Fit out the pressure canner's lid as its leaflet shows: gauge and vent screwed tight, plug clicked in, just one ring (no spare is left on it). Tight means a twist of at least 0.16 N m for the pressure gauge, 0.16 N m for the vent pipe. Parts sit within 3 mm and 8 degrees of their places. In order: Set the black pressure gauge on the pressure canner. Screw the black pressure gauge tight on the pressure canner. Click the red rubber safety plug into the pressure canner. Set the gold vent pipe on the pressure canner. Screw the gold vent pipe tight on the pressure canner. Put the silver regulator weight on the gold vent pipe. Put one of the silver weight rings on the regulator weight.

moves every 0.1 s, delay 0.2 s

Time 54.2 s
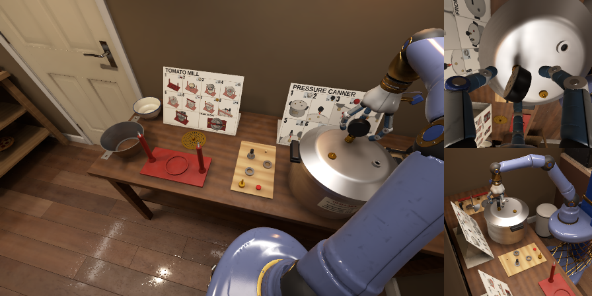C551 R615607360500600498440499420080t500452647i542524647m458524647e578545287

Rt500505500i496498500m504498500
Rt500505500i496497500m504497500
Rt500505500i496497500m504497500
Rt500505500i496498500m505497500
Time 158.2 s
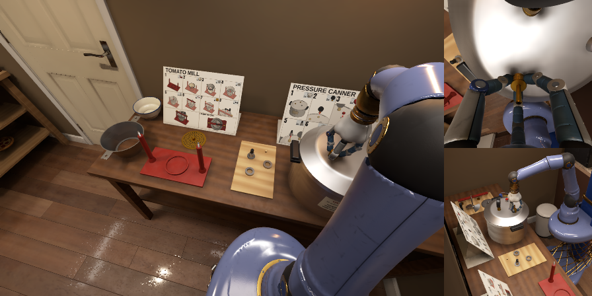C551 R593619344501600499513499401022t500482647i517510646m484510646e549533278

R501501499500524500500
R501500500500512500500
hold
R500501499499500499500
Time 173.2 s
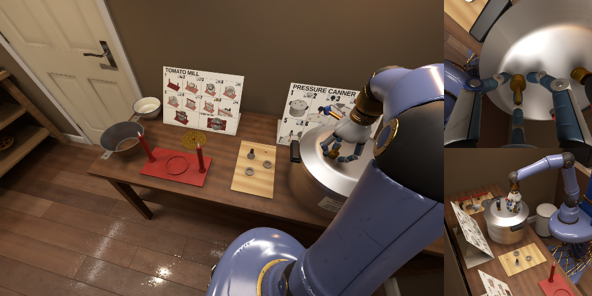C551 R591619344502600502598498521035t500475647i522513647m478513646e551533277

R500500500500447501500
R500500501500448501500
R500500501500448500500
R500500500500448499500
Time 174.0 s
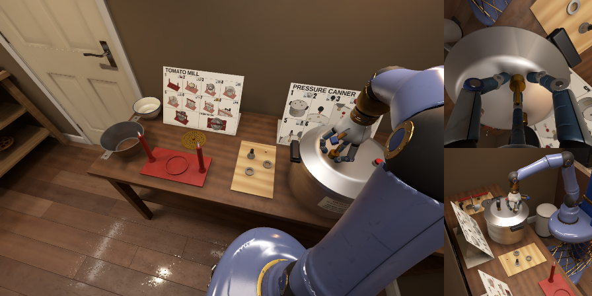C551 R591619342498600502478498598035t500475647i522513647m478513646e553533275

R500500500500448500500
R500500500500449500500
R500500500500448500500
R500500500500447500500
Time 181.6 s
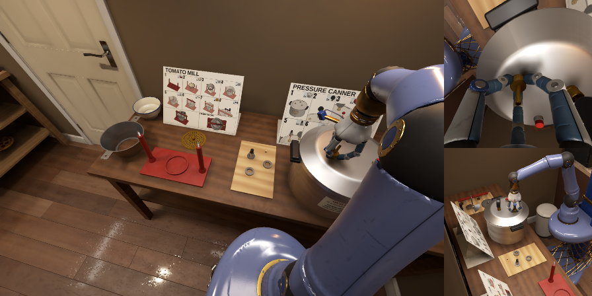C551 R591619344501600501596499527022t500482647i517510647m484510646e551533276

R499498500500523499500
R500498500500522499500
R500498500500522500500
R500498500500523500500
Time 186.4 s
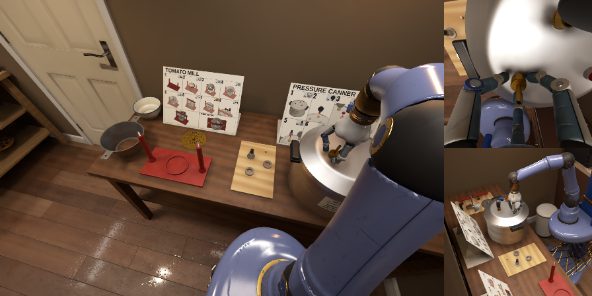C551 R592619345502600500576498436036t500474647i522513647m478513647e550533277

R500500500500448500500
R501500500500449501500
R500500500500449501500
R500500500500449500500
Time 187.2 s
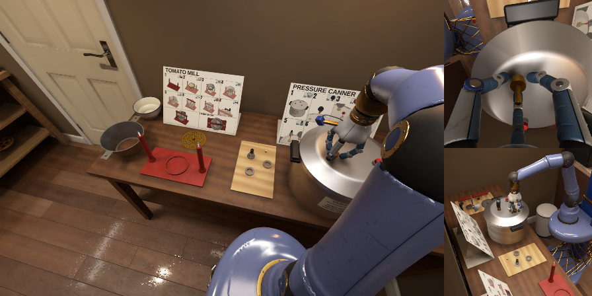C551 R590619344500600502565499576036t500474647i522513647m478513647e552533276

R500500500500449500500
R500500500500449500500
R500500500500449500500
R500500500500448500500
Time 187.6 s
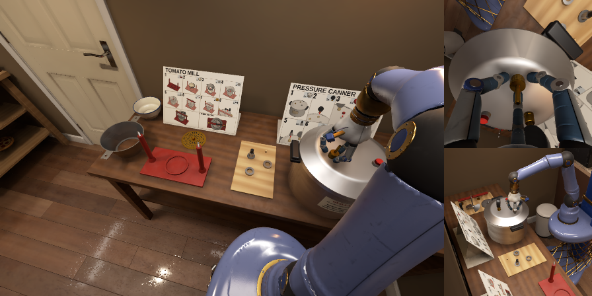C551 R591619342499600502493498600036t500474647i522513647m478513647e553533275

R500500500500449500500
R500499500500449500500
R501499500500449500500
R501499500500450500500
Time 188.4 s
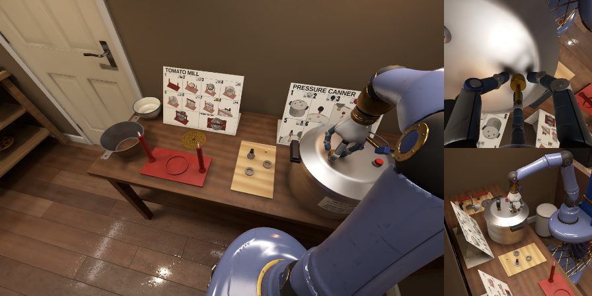C551 R593619342498600499400498506036t500474647i522513647m478513647e555533275

hold
hold
Rt500507500i495497500m505497500
hold
Rt500507499i495497499m505497499
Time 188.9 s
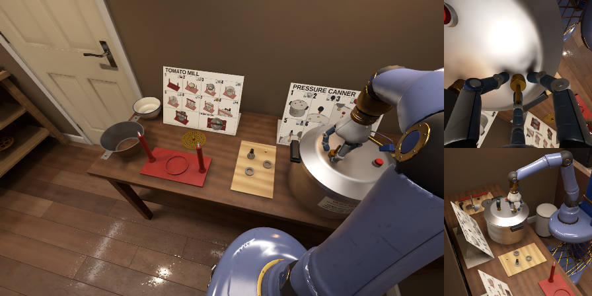C551 R593619342498600498400498497036t500474647i522513647m478513647e555533275

Rt500507499i495497499m505497499
Rt500503499i499499499m502499499
Rt500508497i491494496m509495496
Rt500514493i483490491m517490491
Rt500519490i478487487m522487487
hold
Rm521489487
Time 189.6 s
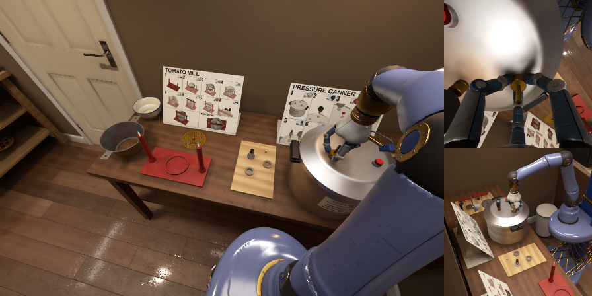C551 R593619342498600498400498497021t500482647i517510646m484509646e555533275

Rt500517491
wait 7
R499498500500507500500
R499498500500514500500
R499498500500516500500
R499498499500516500500
R499498500500516500500
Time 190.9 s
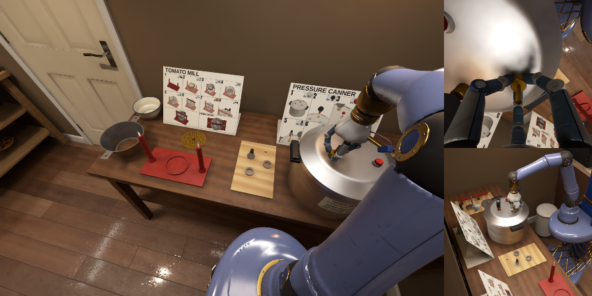C551 R593619342498600499401498511021t500482647i517509646m484510646e555533275

R499498500500516500500i478490487m520489488
R499498499500516500500
R499498499500516500500
R499498499500516500500
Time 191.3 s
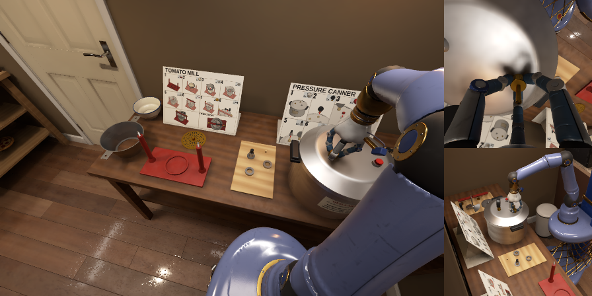C551 R592619341498600499406498534021t500482647i517509646m484509646e555533275

R499498500500516500500
R499498500500516500500
R498498500500516500500
R498498500500516500500
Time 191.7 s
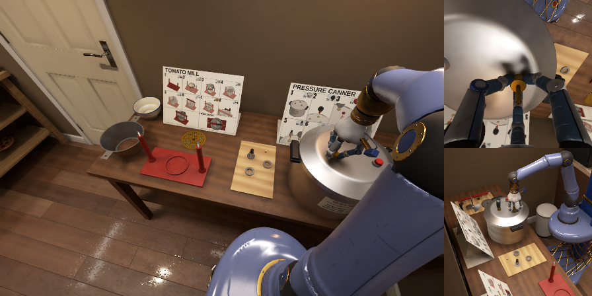C551 R592619341498600499417498556021t500482647i517509646m484509646e554533275

R498498500500516500500
R498498500500516500500
R498498500500516500500
R498498501500514500500
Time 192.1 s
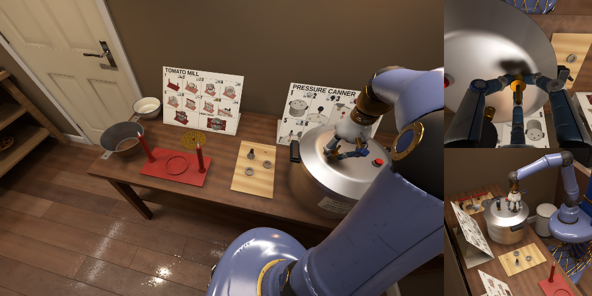C551 R591619342498600500433499574021t500482647i517509646m484509646e554533275

R498498501500511500500
R498498501501509500500
R498498501501509500500i478491488
R498498501500509500500
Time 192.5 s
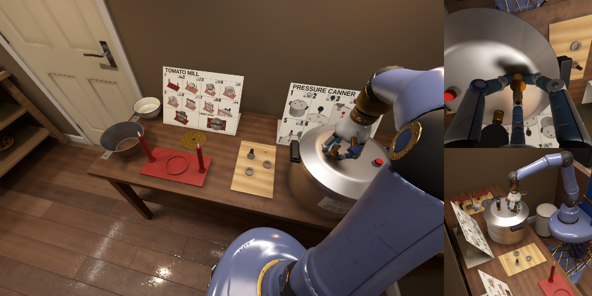C551 R591619342498600500448499586021t500482647i517509646m484509646e554533275

R498498501500509500500
R499498501500509500500
R499498501500509500500
R498498501500509500500
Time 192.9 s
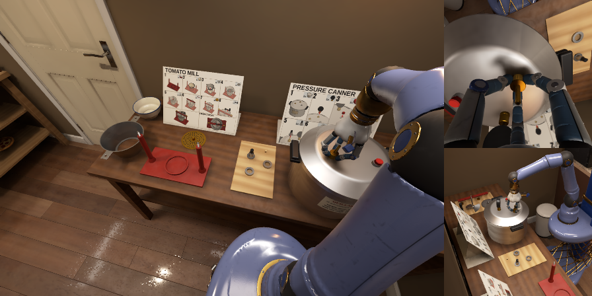C551 R591619342498600501460499592021t500482647i516509646m483509646e553533275

R498498501500509500500
R499498501501509500500
R499499501501509500500
R498498500500510500500
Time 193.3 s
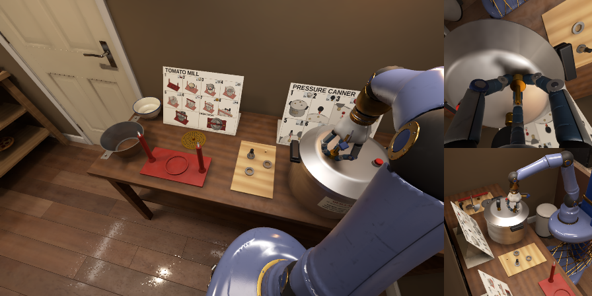C551 R591619342498600501473499596021t500482647i517509646m484509646e553533275

R498498501500509500500
R499498501500507500500
R499498500500505500500t500518491i477493488m519487488
R499498501500503500500
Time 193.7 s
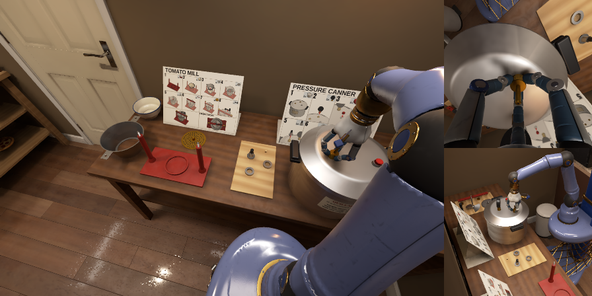C551 R591619342499600501486499599021t500482647i517508646m485510646e553533275

R499498501500503500500
R499498501501504500500
R499498500501504500500i476494487m518486488
R499498500500503500500
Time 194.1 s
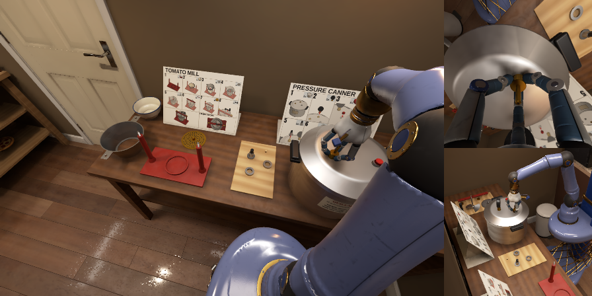C551 R591619342499600501491499600021t500482647i517508646m485510646e553533275

R499498501500503500500
R499498501500503500500
R499498501500504500500
R499498501500504500500i476495487m518485488
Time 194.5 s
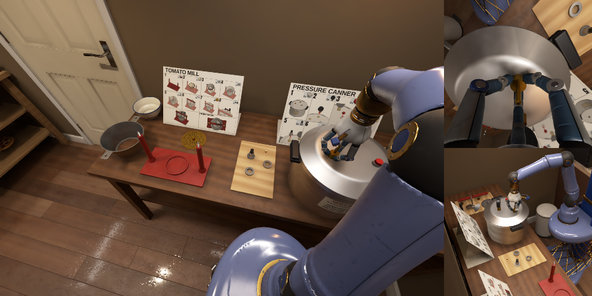C551 R591619342499600501496499600021t500482647i517508646m484510646e553533275

R499498501501504500500
R499498501501503500500
R499498501500503500500
R499498501500504500500
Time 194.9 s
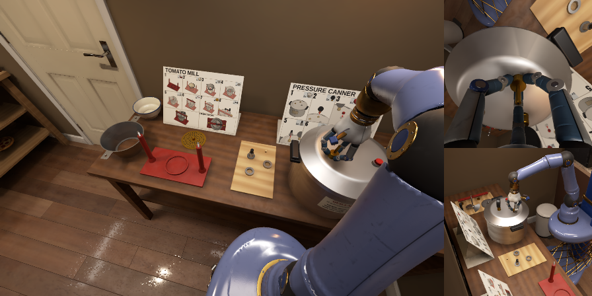C551 R591619342499600502501498600021t500482647i517508646m484510646e553533275

R499498501500504500500i475496487m518484488
R500500500500500500500
hold
hold
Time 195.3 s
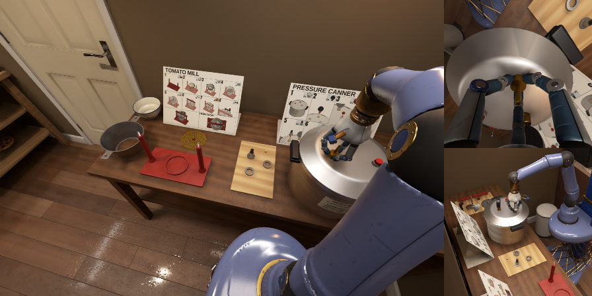C551 R590619342499600501504499600021t500482647i517508646m484510646e553533275

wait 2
Rt500515493i478496489m516487490
Rt500506497i491498496m507494496
Rt500499500i500501500m499500500
Rt500499500i501501500m499500500
Rt500499500i501501500m499500500
Rt500498500i501501500m498501500
Rt500495500i503503500m496502500
Rt500494500i504503500m496502500
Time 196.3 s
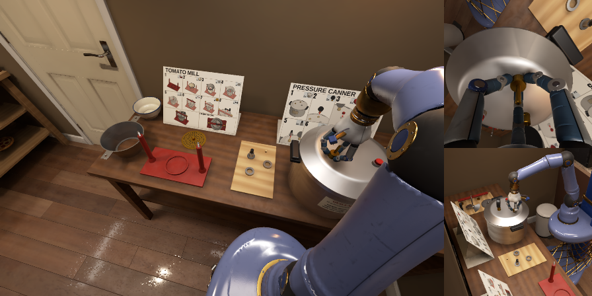C551 R591619342499600501503499600026t500480647i519509646m482511647e553533275

Rt500496500i502502500m497501500
Ri501501500
Ri500501500
hold
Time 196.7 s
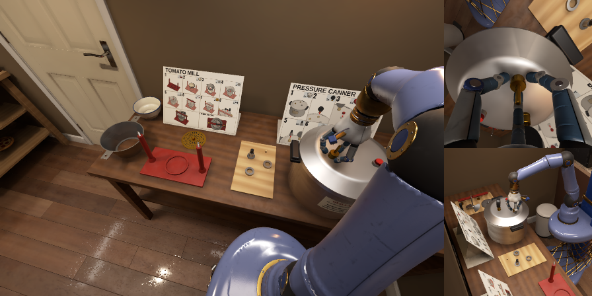C551 R591619342499600501503499600035t500474647i522513647m478513647e553533275

hold
R500498500
R500495500
R501492500
R501490500
R500487500
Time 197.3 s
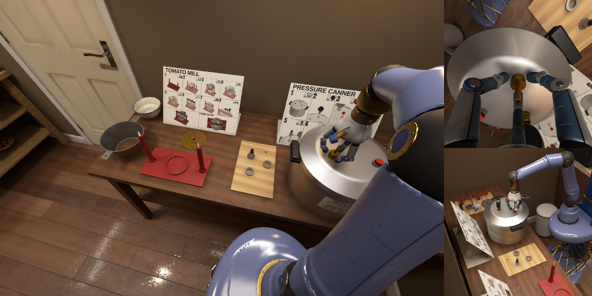C551 R591617342499600501503499600036t500474647i522513647m478513647e553532275

R499483501
R498479502
R496476503
R493474505
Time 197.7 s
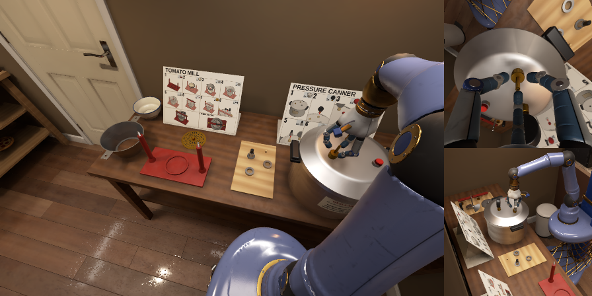C551 R590610343499600501503499600036t500474647i522513647m478513647e552532274

R489473508
R483474512
R478476515
R473482519
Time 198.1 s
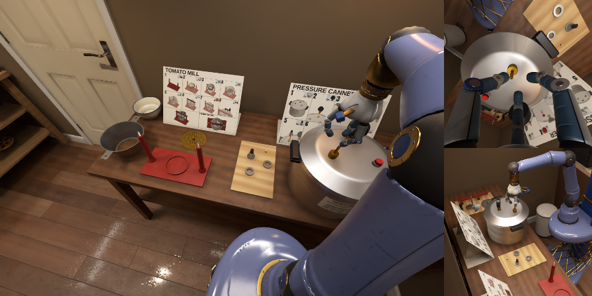C551 R585598346499600502503498600036t500474647i522513647m478513647e551532274

R470488522
R468494523
R468498523
R468503522
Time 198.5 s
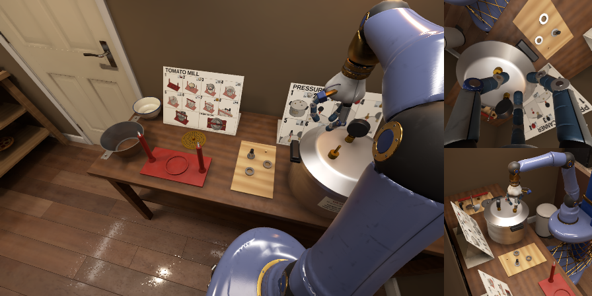C551 R573592355499600501503499600036t500474647i522513647m478513647e550533278

R468508521
R468513520
R469515521
R471517521500501500500
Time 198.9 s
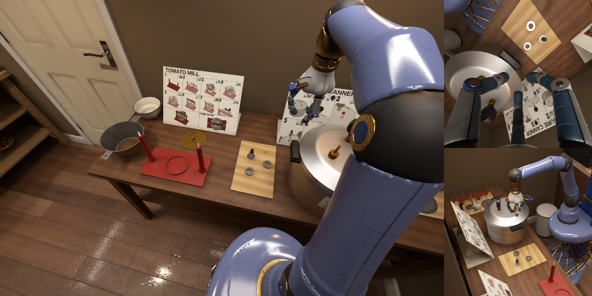C551 R558596365499600501503499600036t500474647i522513647m478513647e548535285

R472519521
R474522520
R477525518501500501500
R480529516
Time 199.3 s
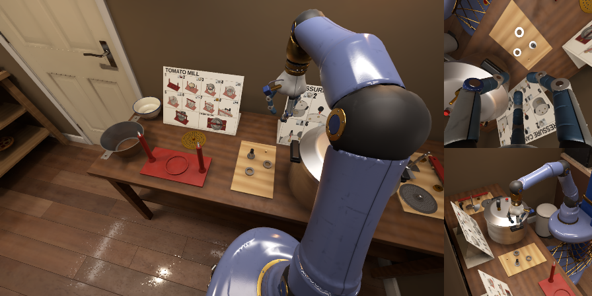C551 R546604374499600500504500600036t500474647i522513647m478513647e545539294

R482532514501501500500
R485535513
R488537511
R491538509
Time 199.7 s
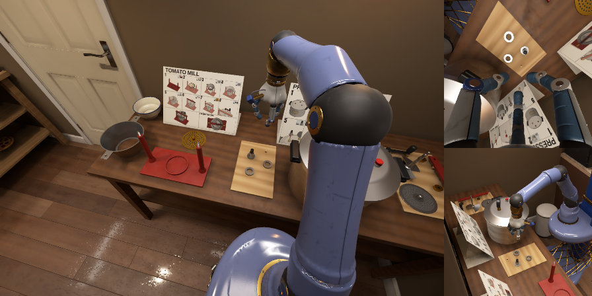C551 R538618380499600501505499600036t500474647i522513647m478513647e542544301

R492538507
R494539504
R495539502
R497538502501501500500
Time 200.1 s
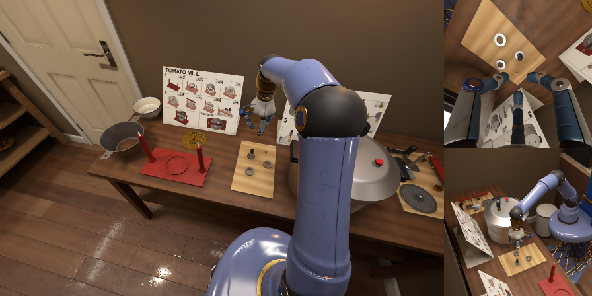C551 R535635384499600501505499600036t500474647i522513647m478513647e541548307

R499536503
R501534502
R502532500
R501528500
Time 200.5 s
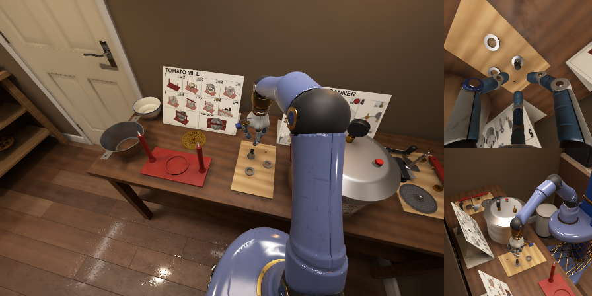C551 R534652385499600501506499600036t500474647i522513647m478513647e540553312

R500525500
R500522499
R500518499
R500515500
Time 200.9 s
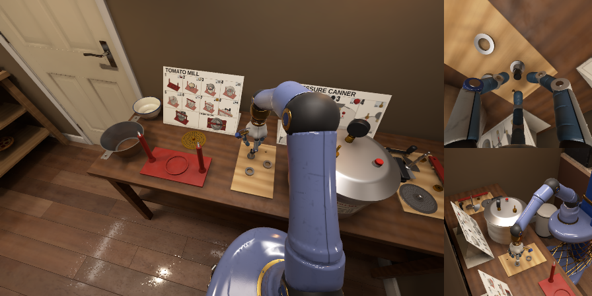C551 R534663385499600501506499600036t500474647i522513647m478513647e540557316

R499512500
R499507500
R500504500
hold
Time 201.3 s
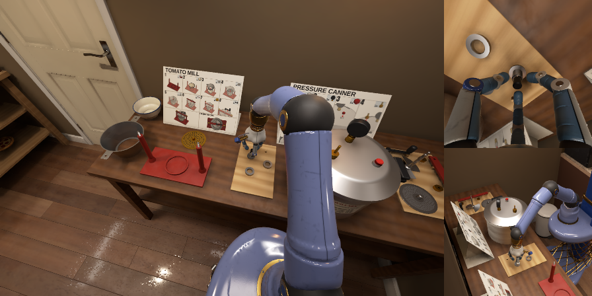C551 R534669385499600501506499600036t500474647i522513647m478513647e540560318

R500500500
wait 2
R499499499t500504500i498499500m502498500
R499498499t500506500i496498500m504497500
R499498499t500506500i496498500m504497500
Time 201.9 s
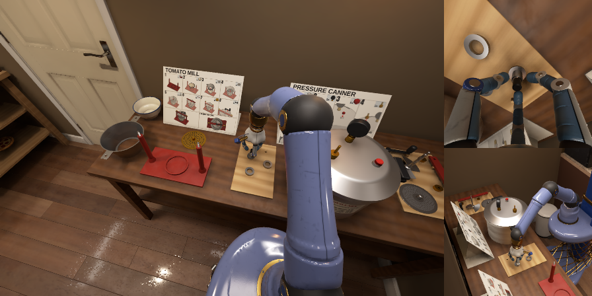C551 R534669385499600502506498600035t500474647i522513647m478513647e540560318

Rt500506500i496498500m505497500
Rt500506500i496497500m505497500
Rt500506500i496497500m505497500
Rt500506500i496497500m505497500
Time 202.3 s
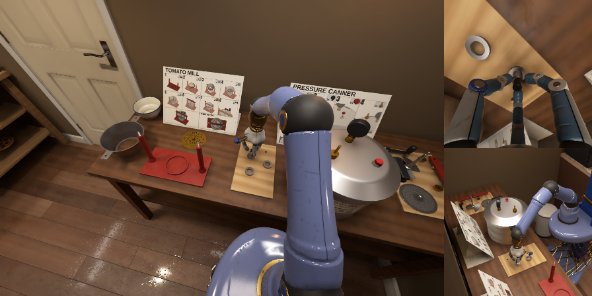C551 R533669384499600502506498600023t500482647i518510647m483510647e540559318

Rt500506500i495498500m505497500
Rt500500499i495498500m500500499
Ri495498500
Rt500506498i497498498m506496497
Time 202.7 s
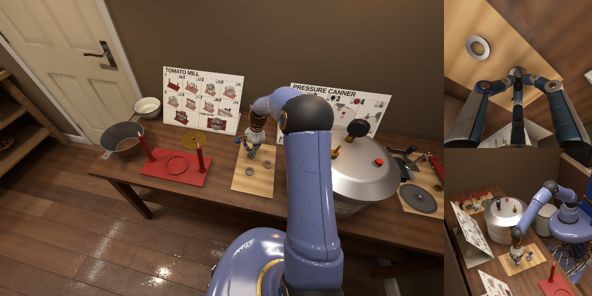C551 R533668384499600502506498600013t500487648i513507647m486508648e540559318

Rt500510497i495497496m511494496
Ri495497496
Rm509493496
Rt500507497i493496496
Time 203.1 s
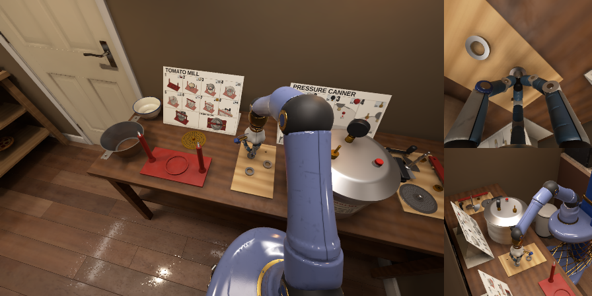C551 R533669384499600502506498600011t500488647i512507647m487509647e540559318

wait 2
R500498500m509492495
R500496499
R500494499t500508496
R500492500
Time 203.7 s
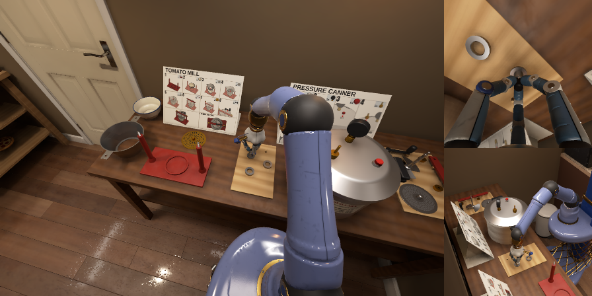C551 R533668384499600502506498600011t500488647i512507646m487509648e540559317

R500488500
R500485500i492496496m510491494
R500483499t500509496i491495496m512491494
R500480500i490494495m513490493
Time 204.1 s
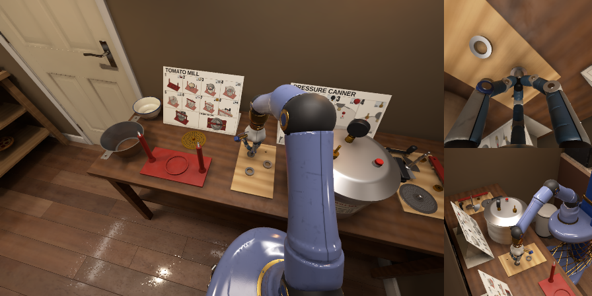C551 R533664384499600502506498600011t500489647i512507646m487509648e540557315

R501476499t500510495m513490492
R501473499
R501471499499497500500
R502470500499494500500
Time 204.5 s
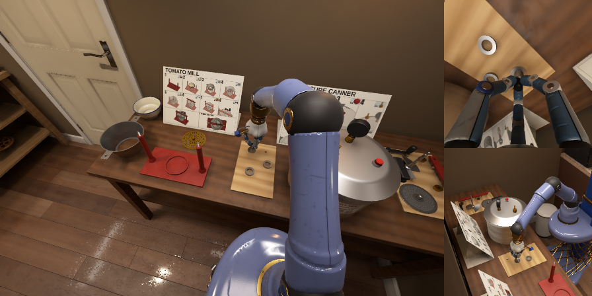C551 R533655384499600502506498600011t500488647i511506646m487508648e540553312

R503468499500490500500
R502465498500487500500
R503464497500484500500
R504465497499482500500
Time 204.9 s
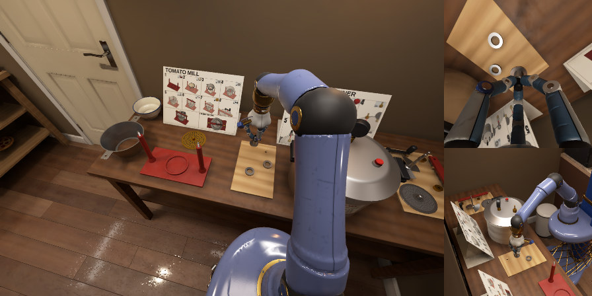C551 R534641383499600502495498600011t500488647i511506646m487508647e542549307

R504467494499481500500
R505467493500481500500
R506467492500482500500
R507467492499482500500
